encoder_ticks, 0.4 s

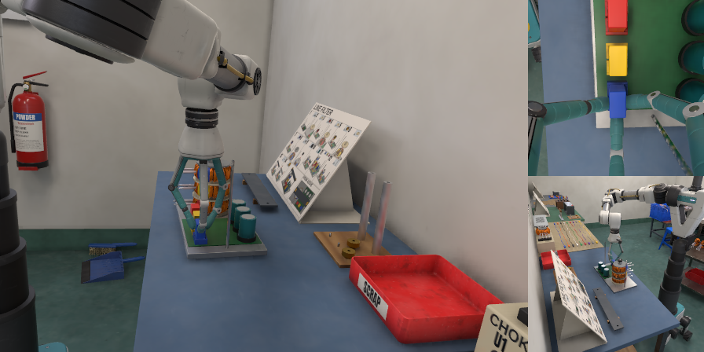R joints 65 73 -82 119 -106 76 -88, 378 -278 53, 4 3 -100, 72 -70 1, 13, tips 0 -12 199, 13 8 200, -9 6 198. Torso joints 411. Base. Camera 97 -971 373, 50 82 -27, 86 -50 9
2783,2881,1117,3408,846,2915,1042,13,0,-12,199,13,8,200,-9,6,198,411,0,0,2048

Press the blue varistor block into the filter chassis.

2778,2879,1115,3403,842,2909,1041,3,0,-12,198,13,9,200,-8,6,198,411,0,0,2048
